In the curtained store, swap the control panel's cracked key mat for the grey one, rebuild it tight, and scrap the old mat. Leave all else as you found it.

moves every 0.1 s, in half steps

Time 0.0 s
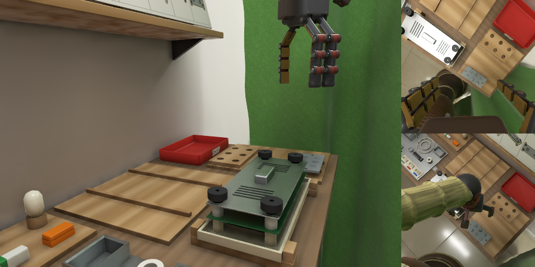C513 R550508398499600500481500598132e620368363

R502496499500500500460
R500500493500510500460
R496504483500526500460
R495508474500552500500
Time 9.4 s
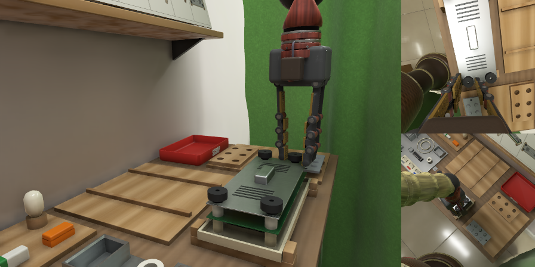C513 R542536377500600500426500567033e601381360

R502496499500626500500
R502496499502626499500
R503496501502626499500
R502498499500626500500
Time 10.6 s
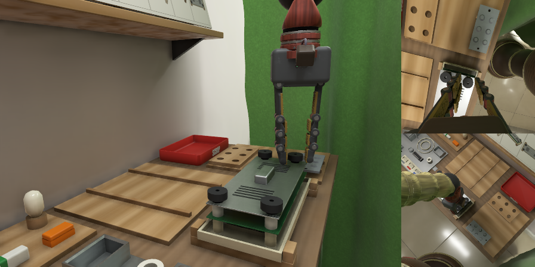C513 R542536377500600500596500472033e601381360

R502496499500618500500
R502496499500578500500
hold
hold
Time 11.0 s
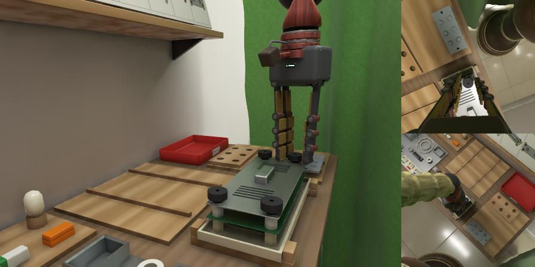C513 R542536377500600499566500425033e601381360

hold
R502498499503498501489
R502498499503496501500
R502498499500488500500
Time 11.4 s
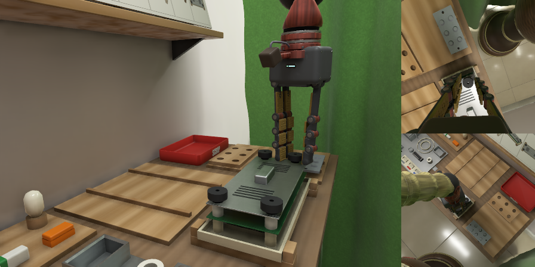C513 R542536377500600501568501426032e601381360

R503496501500472500500
R503496501500434500500
R503496501500398500500
R502496499497378499500
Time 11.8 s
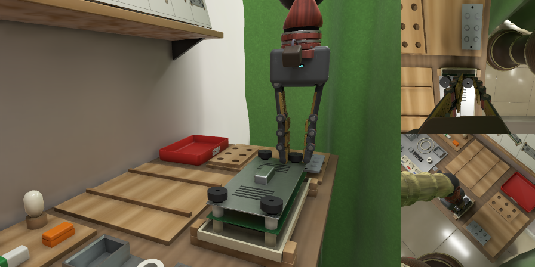C513 R542536377500600501596501471024e601381360

R502496499497374499500
R502496499500372500500
R502496499500372500500
R503496498500374500500
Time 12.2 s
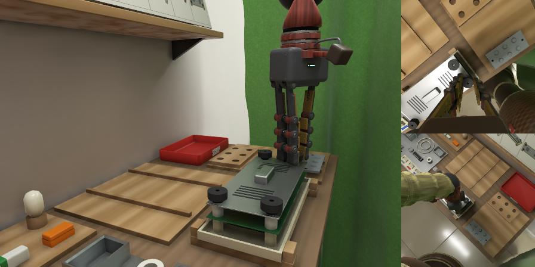C513 R542536377500600500582500557024e601381360

R503496498500374500500
R503496498500374500500
R503496498499372498500
R504496500499372498500
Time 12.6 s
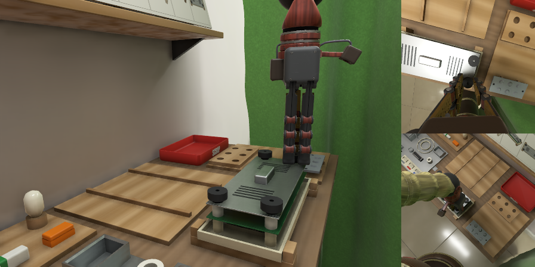C513 R542536377500600500507500600024e601381360

R504496500500374500500
R506496498500374500500
R506496498499374498500
R504496500499374498500
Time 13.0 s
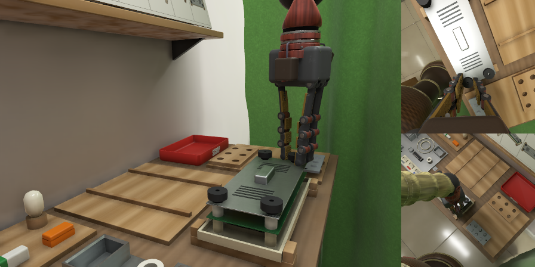C513 R542536377499600500427500568024e601381360

R504496500500374500500
R506496501500372500500
R506496501500372500500
R506496501500374500500
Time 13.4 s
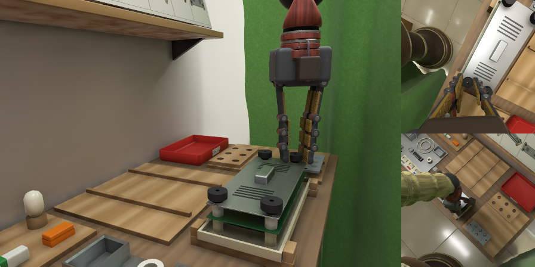C513 R542536377499600500400499496024e601381360

R506496501502374499500
R506496501502372499500
R506496501500380500500
R504496502500424500500
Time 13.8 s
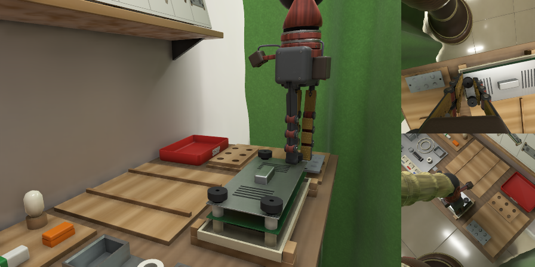C513 R542536376499600500446499416024e601381360

R504496502500470500500
hold
hold
R503496501500500500500
hold
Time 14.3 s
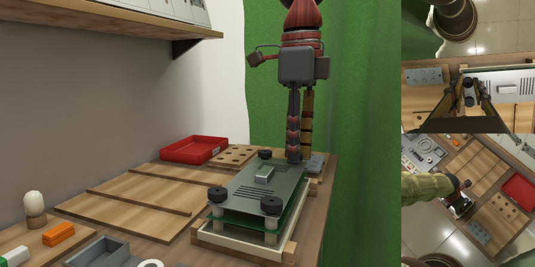C513 R542536376499600500451499413024e601381360

hold
hold
R502496499500500500500
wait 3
R502496499500500500508
R503496501500502500500
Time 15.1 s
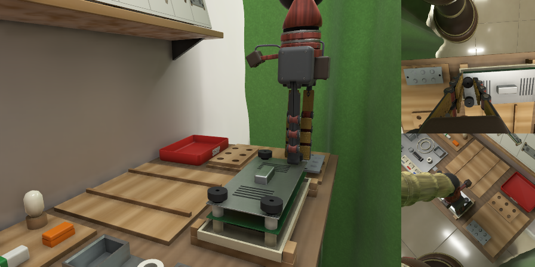C513 R542536376499600500452499412024e601381360

R504496502502506499500
R504496502502516499500
R504496502500530500500
R503498501500566500500
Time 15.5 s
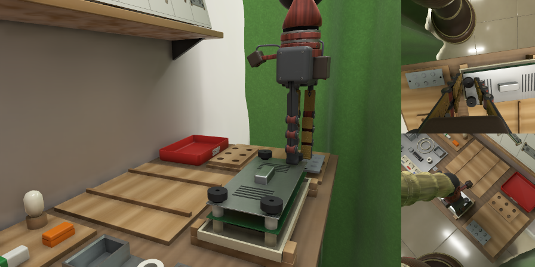C513 R542535377500600500443500418032e601381360

R502498499500602500500
R501498497503622501500
R502496499503626501500
R503496498500626500500
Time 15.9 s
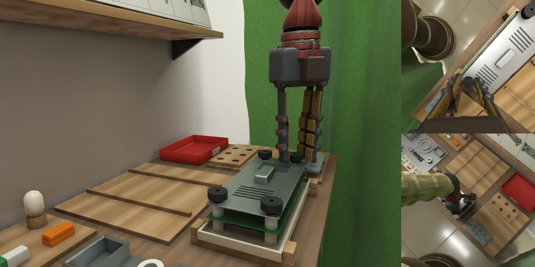C513 R542536377500600501401500483032e601381360

R503496498500626500500
R502496499500628500500
R502496499502628499500
R502496499500626500500
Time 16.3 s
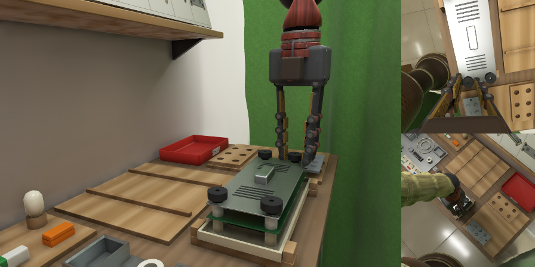C513 R542535377500600500426500567032e601381360

R502498499501626502500
R503498501501626502500
R504496500502626499500
R502496499500626500500
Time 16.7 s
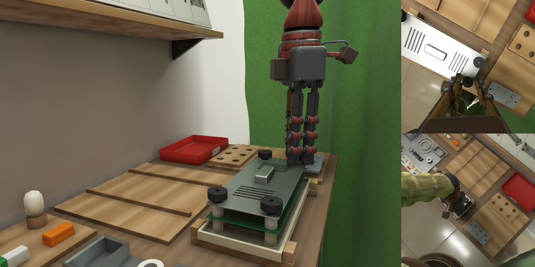C513 R542535377500600500505500600032e601381360

R502496499500628500500
R502498499500628500500
R502496499500626500500
R502498499500626500500
